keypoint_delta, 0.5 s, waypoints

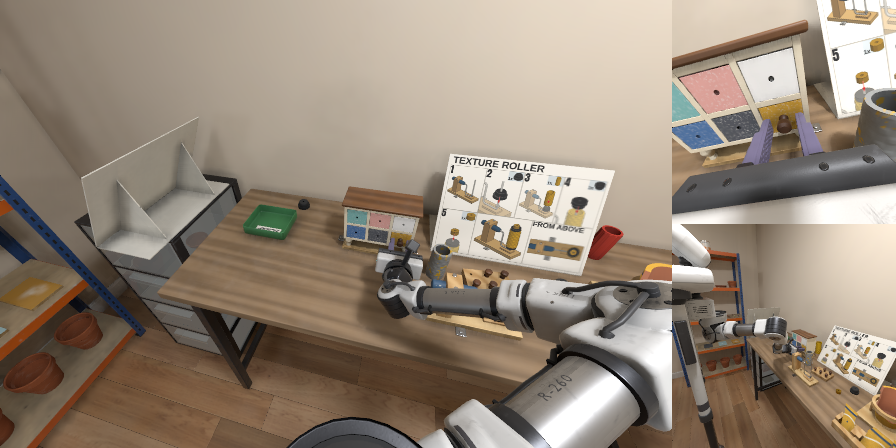R 184 537 538, 24 21 95, 97 0 -25, 33. Base. Camera 615, 0 65 76, 100 0 0

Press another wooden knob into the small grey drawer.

R484495468507527492506526489 B501500500
